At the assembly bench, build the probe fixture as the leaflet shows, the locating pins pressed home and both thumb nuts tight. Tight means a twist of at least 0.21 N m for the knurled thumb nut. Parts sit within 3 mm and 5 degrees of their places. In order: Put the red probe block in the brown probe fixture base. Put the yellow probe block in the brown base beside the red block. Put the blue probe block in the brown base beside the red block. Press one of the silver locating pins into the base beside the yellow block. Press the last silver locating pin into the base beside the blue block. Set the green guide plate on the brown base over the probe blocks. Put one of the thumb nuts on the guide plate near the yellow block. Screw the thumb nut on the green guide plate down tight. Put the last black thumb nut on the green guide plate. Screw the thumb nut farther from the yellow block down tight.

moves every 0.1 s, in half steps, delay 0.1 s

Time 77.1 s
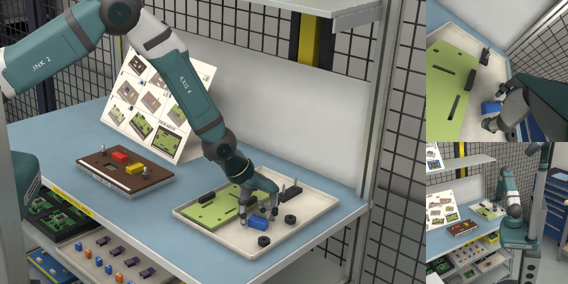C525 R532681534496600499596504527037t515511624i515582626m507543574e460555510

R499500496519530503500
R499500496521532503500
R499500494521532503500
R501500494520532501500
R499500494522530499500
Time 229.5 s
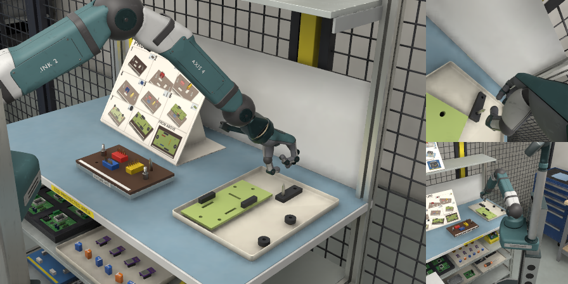C525 R550667566516599495583489554009t518530606i518564608m506543574e459560522

R506494497512522516500
R504496497508516511500
R502498498505510507500
hold
hold
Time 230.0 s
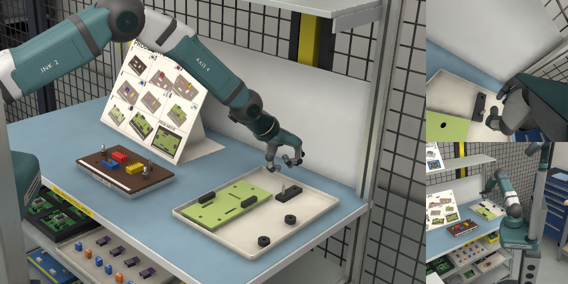C525 R550667566505600503591495540009t518530606i518564608m506543574e460561521

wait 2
Rt500499501i500502502
Rt500493509i498509511
Rt501481517i497525517
Rt500469516i498532513
Rt498469508i500526504
Rt498478501i501515499
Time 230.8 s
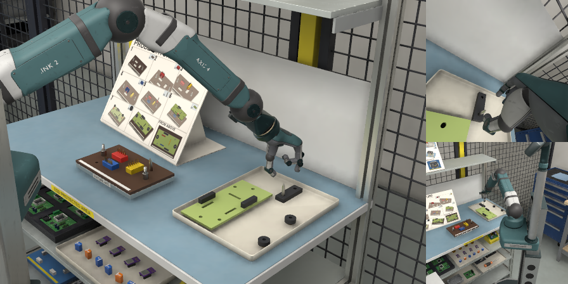C525 R550667566505600502591495540041t519511623i515590625m506543574e460561521

Rt497489498i500507498
Rt499495499
Rt499498499
Ri500503499
hold
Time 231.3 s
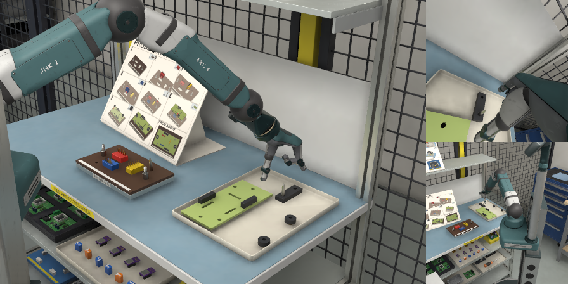C525 R550667566505600502591495540069t515488623i515602625m506543574e460561521

hold
hold
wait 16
Rt500518501i500487501
hold
Rt500515501i500487500
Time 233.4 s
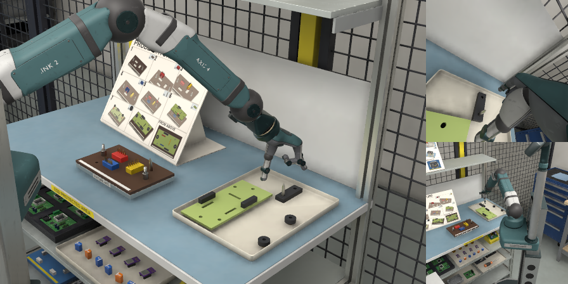C525 R550667566505600502591495540065t515492624i515601625m506543574e460561521

Rt500514500i500489500
Rt500515500i500488500
Rt500514500i500488500
Rt500510500i500488500
Rt500508500i500488500
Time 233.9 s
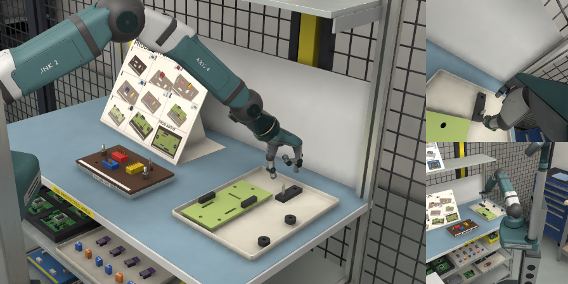C525 R550667566505600502591495540028t515518624i515579625m506543574e460561521

Rt500508500i500488500
Rt500509500i500494500
Rt500503500i500494500
Rt500504500
Rt500502499i500495499m500500499
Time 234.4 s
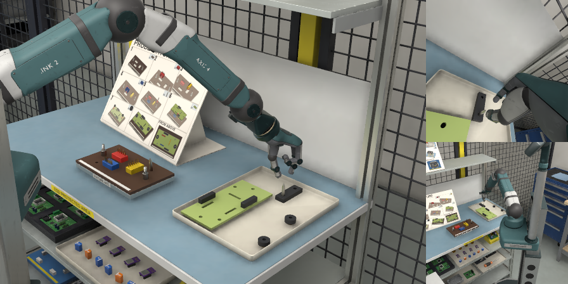C525 R550667566505600502591495540009t515530624i515564626m506543574e460561521

Rt500502500i500499500m499500500
R500504500
R502510500
R502518500
R500522500500500498500
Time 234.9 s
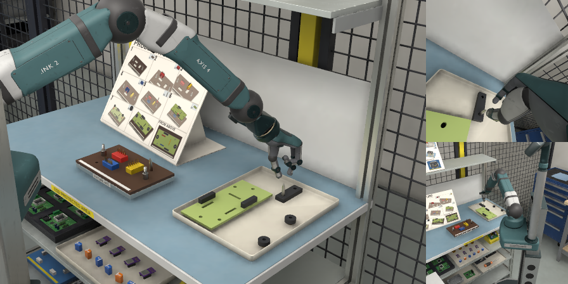C525 R550668566505600502591495540006t515532624i515562626m506543574e460562521

R500524500m501500500
R500520500
R500518500
R500516498
R500514500
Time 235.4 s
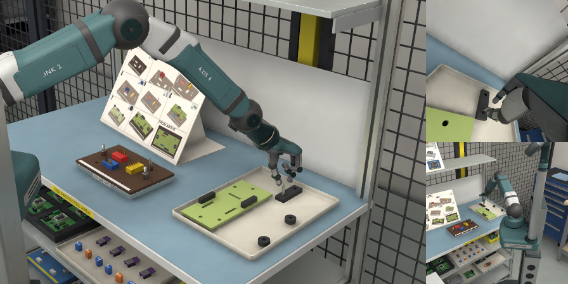C525 R551673566505600503591494540006t515531625i515562626m507543574e462565522

R500512500
R500510500
hold
hold
hold
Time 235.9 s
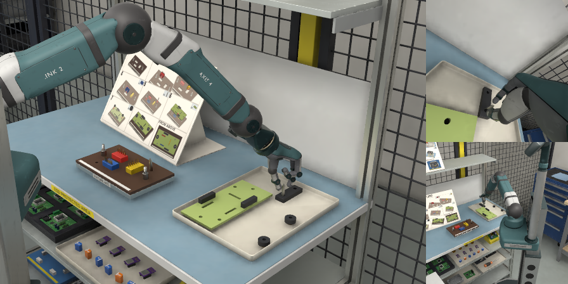C525 R551676565506600503591494540006t515531625i515562626m507543574e462567522

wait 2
R498500500
Rt500505500i501494500
hold
Rt500505500i501494500
Rt500505500i501494500
Rt500502500i500496500
Rt500504498i500495497m500500499
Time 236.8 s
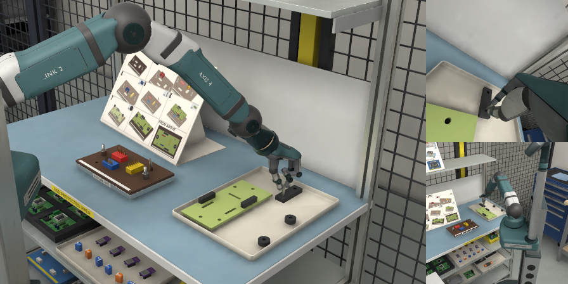C525 R550676565506600503591494540000t515536625i516556626m507543574e462567522

Rt501507497i501493496m500500497
Ri501494497
Rt501509498i501493498m500500497
Rm500500497
Ri501492498m500500497
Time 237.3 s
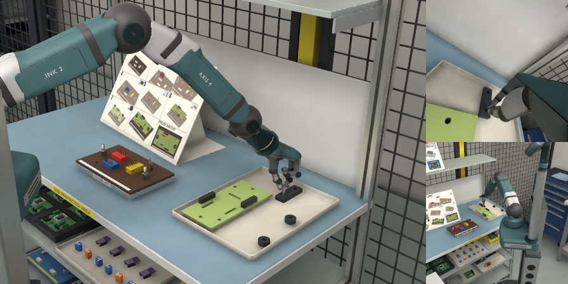C525 R550676565506600503591494540000t515537624i516555625m507543571e462567522

hold
Rm500500497
hold
hold
Rm500501498
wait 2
Rt501511496i502488496
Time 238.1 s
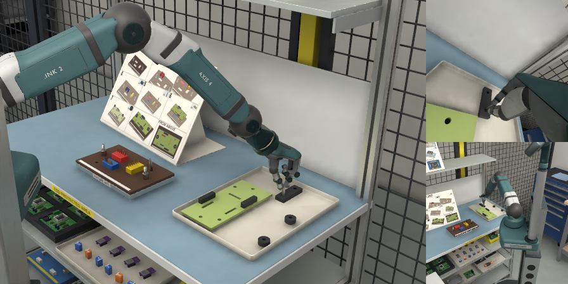C525 R550676565506600503591494540000t515538625i516555626m507545565e462567522

Rt502516494i503483493m500500499
hold
R500502500t502516494m500500498
R500504500
R500506500
R498508500
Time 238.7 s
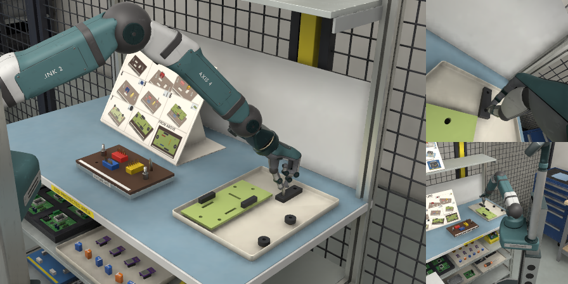C525 R551676565506600503591494540000t515538624i516554626m507545563e462567522

R498510500
R498512500
R498514498
hold
hold
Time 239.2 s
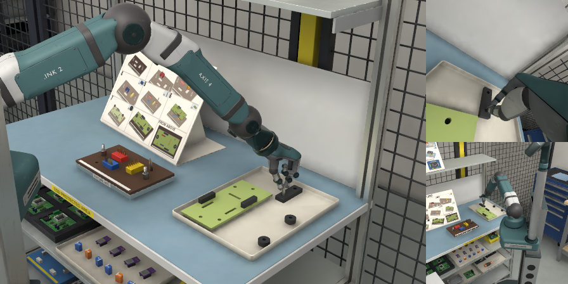C525 R550676565506600503591493540000t515538624i516555626m507545563e462567522

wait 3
Rt502520492i504479491
R498512500i504478490
R498514500t503521492
R498516500
R498518498
R498520498
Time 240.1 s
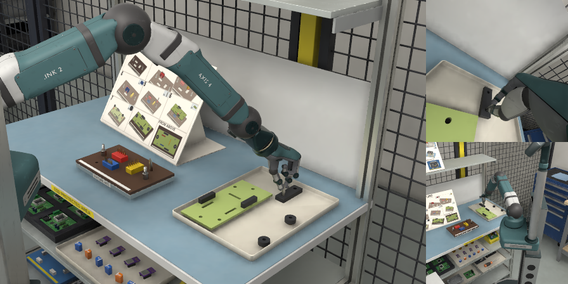C525 R550676565506600503591493540000t515539624i517555626m507545563e463567522

R496522499
R498514500
hold
hold
Rt507519492
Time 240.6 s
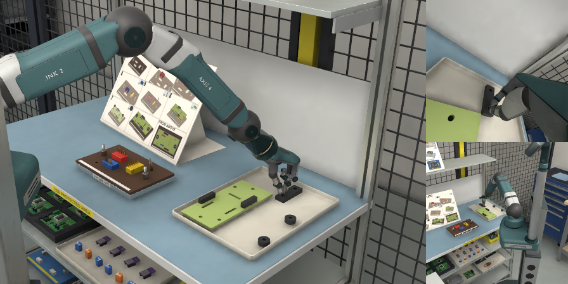C525 R550679565506600503591494540000t512540624i517554626m507545563e463569522

hold
Rt509520492
hold
hold
hold
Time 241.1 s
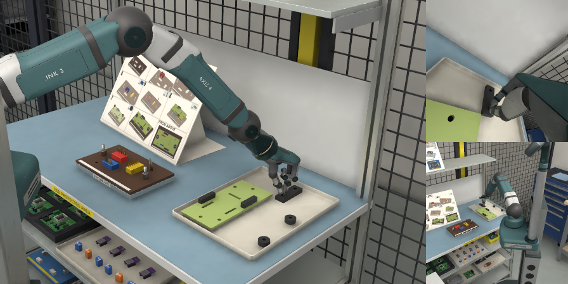C525 R550679565506600503591494540000t512539624i518554626m507545563e463569522

hold
hold
Rt510520492
hold
hold
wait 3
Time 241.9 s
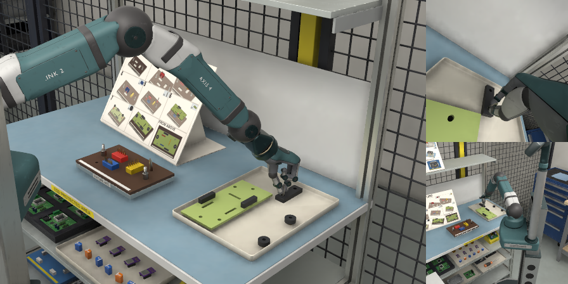C525 R550679565506600503591494540000t513539624i518555626m507545563e463569522

hold
R500504500t510515495i502484494
R502502502t508511496i501487495
Rt506508498i500490497
Rt504507498i499492497
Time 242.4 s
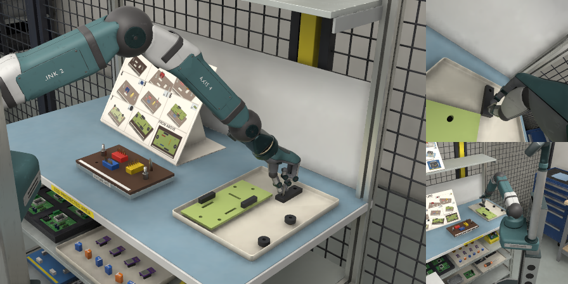C525 R550679565506600503591494540000t515538624i518555626m507545563e463569522

R500502500t503506499i500493498m500500501
Rt502505499i500495498m500500502
R500500500t502505499m500500504
Rt501504499i500496499m500499504
R500498500m500499504
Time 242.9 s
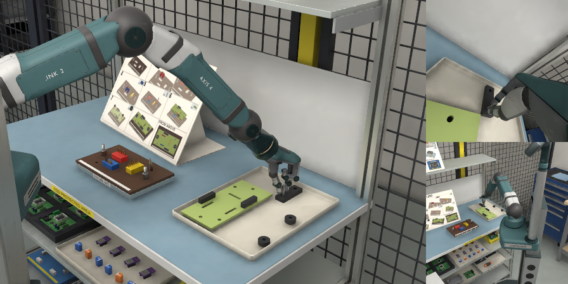C525 R550678565505600503591494540000t515537625i516555626m507544566e463569522

R500496500
Rm500500503
R502496500t501503499i501496499
R500494500
hold
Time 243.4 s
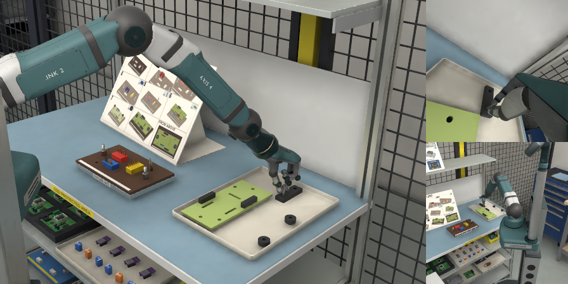C525 R550678565506600503591494540000t515536625i516556626m507544570e463568522

Ri500497499m499500501
hold
Rm500500501
hold
Rt501505499i501495499
R500502500t501506498i501494498m500500499
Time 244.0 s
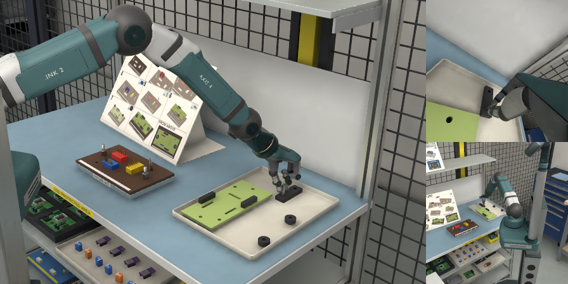C525 R550677565506600503591494540000t515536625i516556626m506544572e463568522

R500504500m500500498
R500506500
R500506500t501504499i501496499
Rt500501500i500499500m500500501
Rt500499500i500501500
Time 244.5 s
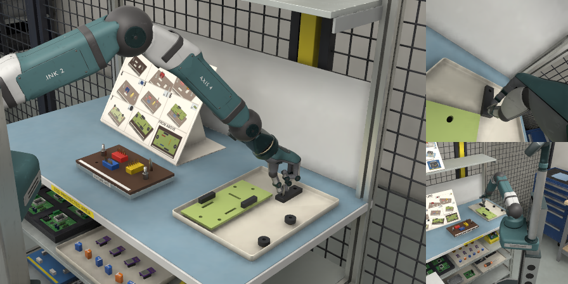C525 R550679565506600503591494540000t515536625i516555626m506544570e463569522

Rt500497500i499503500
Rt500495500i499505500
Ri499506499m500500502
Rt500499500i500503499
Rm500500502
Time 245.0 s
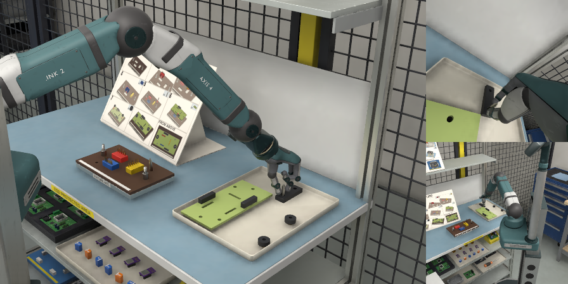C525 R550679565506600503591494540005t515532625i515560626m506544571e463569522

Rm500500502
R500494500
R500488500
R500484500t500501500
R500484500
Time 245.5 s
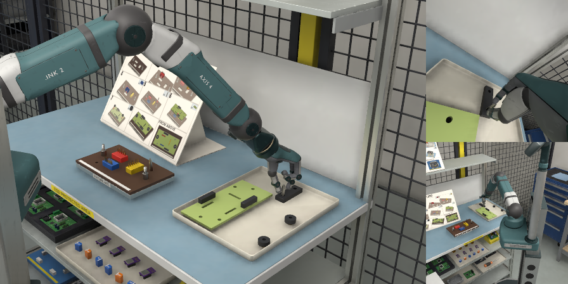C525 R550677565506600503591494540005t515532625i516561625m507544574e463568522

hold
hold
hold
Rt500506499i500496500
hold
Rt500505500i500495500
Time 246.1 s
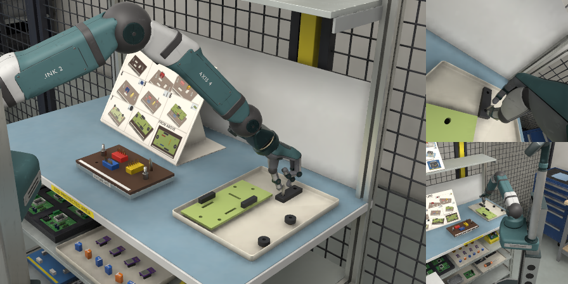C525 R550676565506600503591494540001t515536624i516559625m507544574e462567522

Rt500503500i501495500
Rt500500499i500498500
Rt501503499i501497499m500500498
Rm500500497
Rt501505499i501496499m500500497
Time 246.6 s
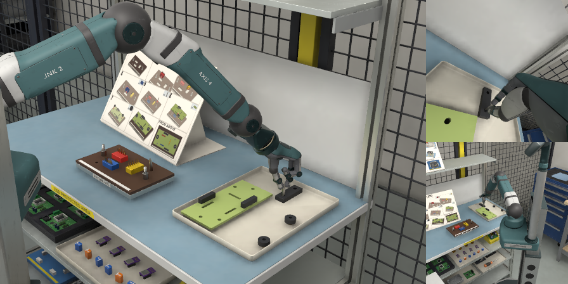C525 R550676565506600503591494540000t515538624i516556626m507544573e462567522

Rt500505499m500500497
Rm500500497
hold
hold
R500498500
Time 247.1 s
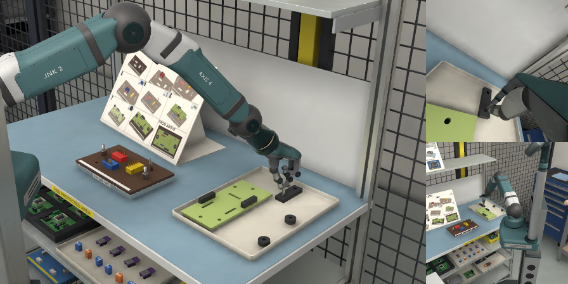C525 R550675565506600503591494540000t515539624i516556626m507544569e462567522

R500496500
R500494500
R500494500
hold
hold
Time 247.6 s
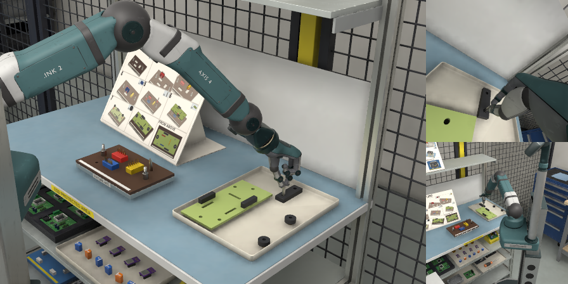C525 R550674565506600503591494540000t515540624i517555626m507544569e462566522

Rt501503499i500497499m500500499
hold
Rt501504499i500495498
Rt502509497i502490496
Rt502514494i502486494m500500498
Ri502487495m500500497
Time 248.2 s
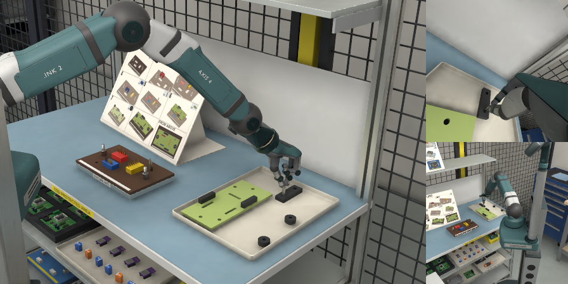C525 R551674565506600503591494540000t515541624i517553625m507544568e462566522

Rt502514495m500500497
R500502500t502513495m500500497
R498504500m500501498
R498506500
R498508500
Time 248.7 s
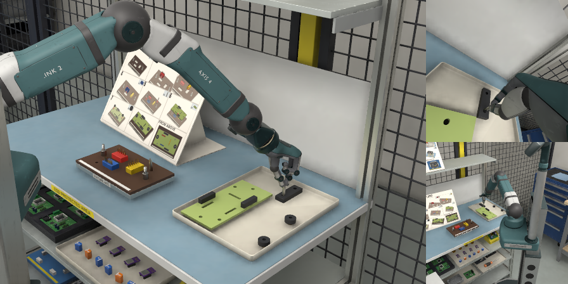C525 R550674565506600503591494540000t515542623i516553625m507544564e462566522

R500510500
R498512500
R498516500
R498518498
R498518498
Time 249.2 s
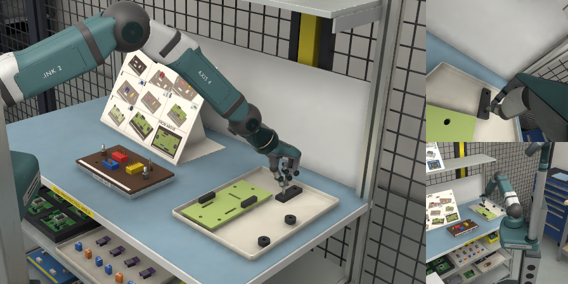C525 R550675565506600503591493540000t515542623i516553625m507545563e462566522

R498520498
hold
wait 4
R498516500t503510497i502489496m500500499
R498510500t502508498i501492497
R500504500t502506498i501493497
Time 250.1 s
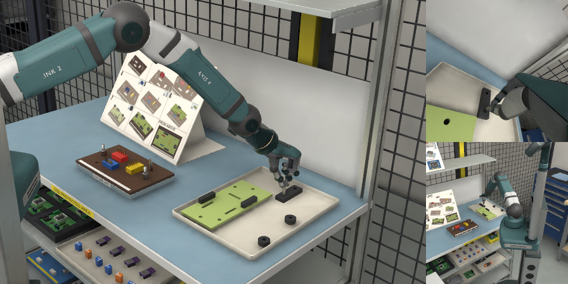C525 R550675565506600503591493540000t515542623i516553625m507545563e462566522

R500502500t502504499i501495499
R500502500t500502499i500498499
Rt500499500i500501500
Rt500497500i500503500
R500502500t500496500i499505500
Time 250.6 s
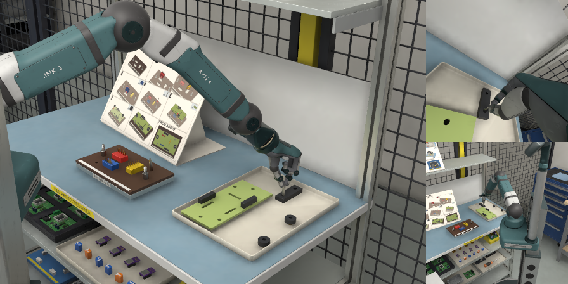C525 R550674565506600503591494540000t515540624i516554625m507545563e462566522

hold
Rt500497500m500500501
Rt500497500m500500504
Ri500501500m500499504
R500502500t500498500i500501500m500499507
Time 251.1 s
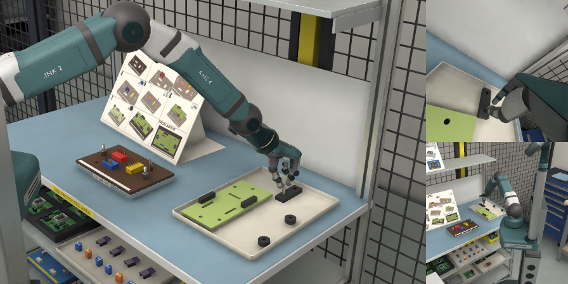C525 R550675565506600503591494540002t515535624i516559625m507545564e462566522

R500506500m499500505
R500508500m499500504
R500508500m500500502
R498506500m500500502
Rm500500502
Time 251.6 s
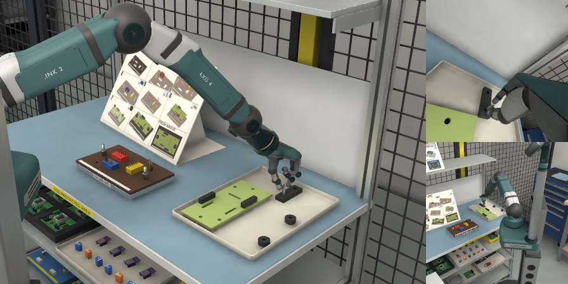C525 R551676565506600503591494540003t515534624i516560625m506544571e462567522

Rm500500502
R500500500t500503500i500496500m500500502
hold
Ri500496500
Rt500503500i501495500
